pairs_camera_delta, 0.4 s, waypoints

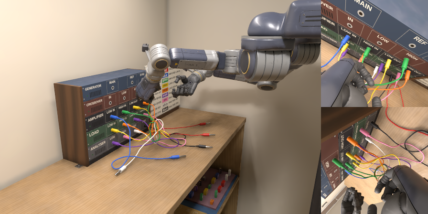R 61 -96 1162, -63 -3 -77, -28 94 20, 12, tips 17 28 107, 17 66 108, 7 44 74, -10 41 66, -21 39 59. L -36 -51 1071, 33 33 88, 84 -53 -12, 11, tips 17 -29 107, 17 -66 108, 7 -44 74, -10 -40 66, -21 -39 60. Base. Camera 1311, -1 -96 -28

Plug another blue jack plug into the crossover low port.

R: position x=+0 y=+0 z=+0 grip=+1 thumb thumb_x=+0 thumb_y=+0 thumb_z=-1 index index_x=+0 index_y=+0 index_z=+0 middle middle_x=+0 middle_y=+0 middle_z=+0 ring ring_x=+0 ring_y=+0 ring_z=+0 little little_x=+0 little_y=+0 little_z=+0 | L: position x=+37 y=+36 z=-42 rotation rx=-1.3 ry=+18.9 rz=+21.0 thumb thumb_x=+0 thumb_y=+0 thumb_z=+0 index index_x=+0 index_y=+0 index_z=+0 middle middle_x=+0 middle_y=+0 middle_z=+0 ring ring_x=+0 ring_y=+0 ring_z=-1 little little_x=+0 little_y=+0 little_z=+0 | base forward=+0 left=+0 turn_left=+0.0
